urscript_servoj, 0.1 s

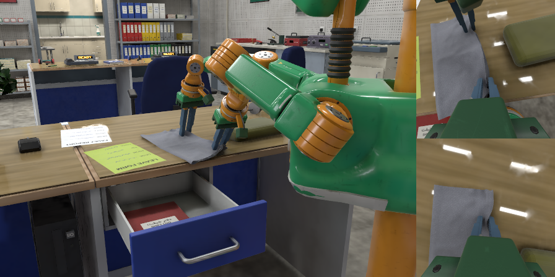R joints 110 38 -115 57 -82 78 -127, 500 -304 151, 23 -15 -96, -59 -81 -2, 14. L joints 121 -19 -111 85 90 -42 62, 354 -195 152, 39 -44 -81, -76 -65 -1, 12. Torso joints 580. Camera 67 771 476, 30 -91 -29, -95 -31 -1
servoj([1.9261, 0.6694, -2.0158, 1.0020, -1.4356, 1.3573, -2.2135]) # right
rq_move(210) # right
servoj([2.1143, -0.3229, -1.9429, 1.4895, 1.5746, -0.7394, 1.0864]) # left
rq_move(216) # left
set_torso([0.580])

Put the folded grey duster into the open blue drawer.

servoj([1.9116, 0.6439, -2.0133, 0.9658, -1.4292, 1.3606, -2.2245]) # right
rq_move(232) # right
servoj([2.0989, -0.3090, -1.9472, 1.4840, 1.5814, -0.7349, 1.0636]) # left
rq_move(235) # left
